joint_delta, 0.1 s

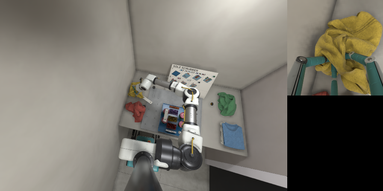R joints 77 13 -102 77 -104 45 0, 559 184 833, 22 41 -89, -29 -84 -46, 7, tips 0 -4 198, 11 9 199, -11 4 198. Torso joints 413. Base. Camera 46 5 1915, 40 7 -92, 16 -99 0

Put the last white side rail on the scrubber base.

R499496501494502499497493t500510496i484489493m519492493 B500500500
